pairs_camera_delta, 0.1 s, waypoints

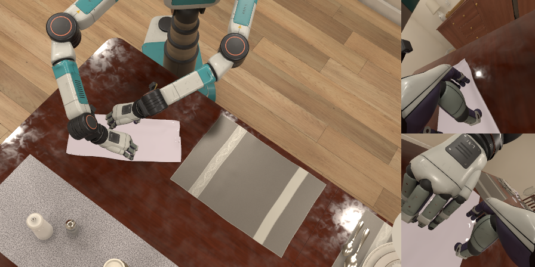R -282 50 1620, -11 40 91, 99 8 8, 68, tips 15 6 122, 21 88 123, 4 89 123, -13 90 120, -28 90 104. L -278 -48 1668, -13 40 91, 99 8 10, 68, tips 15 -6 122, 21 -89 123, 4 -89 123, -12 -89 120, -28 -90 104. Camera 1557, 12 -40 -91

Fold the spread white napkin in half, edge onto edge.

R: position x=-1 y=+4 z=+9 rotation rx=+0.1 ry=+0.5 rz=-0.2 grip=+1 thumb thumb_x=+0 thumb_y=+0 thumb_z=+0 index index_x=+0 index_y=+0 index_z=+0 middle middle_x=+0 middle_y=+0 middle_z=+0 ring ring_x=+0 ring_y=+0 ring_z=+0 little little_x=+0 little_y=+0 little_z=+0 | L: position x=-1 y=+3 z=+7 rotation rx=-0.3 ry=-0.2 rz=-0.7 grip=-1 index index_x=+0 index_y=+0 index_z=+0 middle middle_x=+0 middle_y=+0 middle_z=+0 ring ring_x=+0 ring_y=+0 ring_z=+0 little little_x=-1 little_y=+0 little_z=+0
